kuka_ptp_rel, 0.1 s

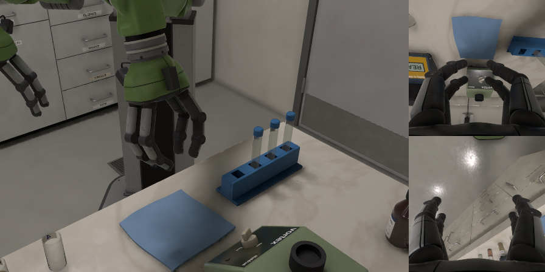R joints -4 29 73 11 119 148 34, 615 -159 1045, 0 0 -100, 0 100 0, 126, tips 18 -74 147, 18 74 147, -18 74 147, -18 -74 147. L joints -7 69 10 29 25 -119 1, 765 187 1059, 22 24 -94, -74 67 0, 33, tips 18 24 147, 18 -25 147, -18 -25 147, -18 25 147. Torso joints 704. Camera 1302 267 1437, -84 -5 -54, -8 100 2

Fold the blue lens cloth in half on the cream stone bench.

R: PTP_REL {A1 -0.01, A2 -0.53, A3 -0.09, A4 0.57, A5 0.12, A6 -0.15, A7 0.13}
L: PTP_REL {A1 0.04, A2 -0.46, A3 0.01, A4 0.42, A5 -0.04, A6 0.09, A7 -0.08}
L: GRIP(33.4)
SET_torso({t1 -9.7})
